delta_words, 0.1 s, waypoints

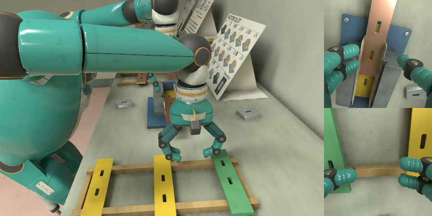R 49 350 474, 0 100 0, -100 0 -4, 48, tips 0 -33 129, 12 32 130, -12 32 130. L 6 273 731, 0 100 -1, -98 0 -21, 49, tips 0 33 146, 12 -32 147, -12 -32 147. Base. Camera 401, -2 43 90, 100 5 0

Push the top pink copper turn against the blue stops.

R away 3 tipaway 0t500500500i500500500m500500500 L left 7 down 2 away 24 ccw 9 open 1t500500500i500500500m500499500 B500500500
